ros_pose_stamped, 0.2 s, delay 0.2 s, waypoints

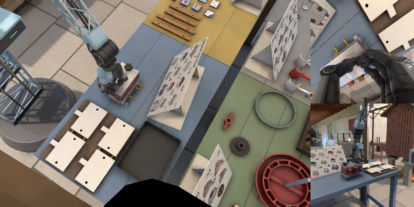R 687 181 138, 0 0 -100, -69 -72 0, 31, tips 0 -25 175, 30 17 176, 0 29 178, -30 17 176. Base. Camera 1105 -264 1222, -16 38 -91, 89 45 3
pose: {position: {x: 0.6874, y: 0.1808, z: 0.1381}, orientation: {x: 0.928, y: -0.374, z: -0.001, w: 0.002}}
gripper: {position: 0.0310}
thumb: {thumb_x: 0.0000, thumb_y: -0.0254, thumb_z: 0.1750}
index: {index_x: 0.0303, index_y: 0.0173, index_z: 0.1756}
middle: {middle_x: 0.0000, middle_y: 0.0289, middle_z: 0.1783}
ring: {ring_x: -0.0303, ring_y: 0.0173, ring_z: 0.1756}
base: {forward: 0.0000, left: 0.0000, turn_left: 0.000}

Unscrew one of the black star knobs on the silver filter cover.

pose: {position: {x: 0.6859, y: 0.1809, z: 0.1386}, orientation: {x: 0.999, y: 0.051, z: -0.003, w: 0.001}}
gripper: {position: 0.0161}
thumb: {thumb_x: 0.0000, thumb_y: -0.0194, thumb_z: 0.1731}
index: {index_x: 0.0303, index_y: 0.0194, index_z: 0.1760}
middle: {middle_x: 0.0000, middle_y: 0.0187, middle_z: 0.1754}
ring: {ring_x: -0.0303, ring_y: 0.0194, ring_z: 0.1760}
base: {forward: -0.0001, left: 0.0000, turn_left: 0.000}
